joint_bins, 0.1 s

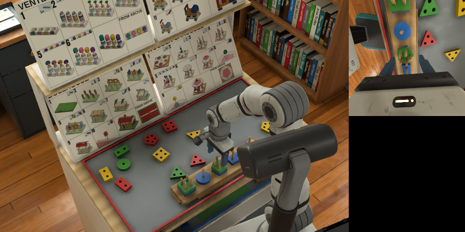R joints -10 9 133 0 37 -93, 412 60 946, 1 0 -100, 98 22 1, 66. Torso joints 480. Base. Camera -503 559 2299, 63 -24 -74, -38 -92 -3

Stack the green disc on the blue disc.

120 134 118 129 133 130 152 128 128 128 128
